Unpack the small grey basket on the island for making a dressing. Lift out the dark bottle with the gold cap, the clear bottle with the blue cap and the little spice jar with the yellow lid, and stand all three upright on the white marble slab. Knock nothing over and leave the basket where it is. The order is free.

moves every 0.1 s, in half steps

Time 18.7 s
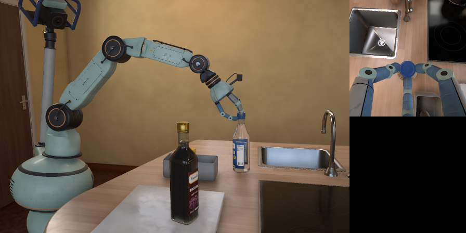C509 R557546536558581489445529422025t500476646i518513646m486507646e436480559

R484428467502504514500t500518492i481484488m520489488
R470414449503506507500t500519491i481483487m521489487
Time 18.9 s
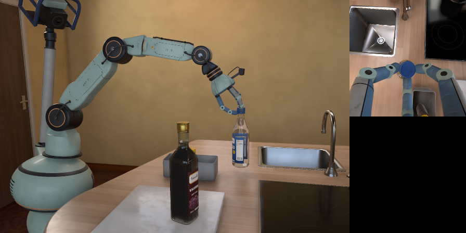C509 R556539533553584490443527423025t500476646i518513646m486507646e437481558

R462416433502506501500i481482487m521490487
R456424424500506500500m520490487
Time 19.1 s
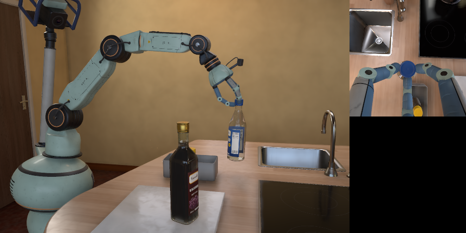C509 R552531526552584489441527424025t500476646i518513646m487507645e435479555

R455436419498506499500
R453450415498508499500
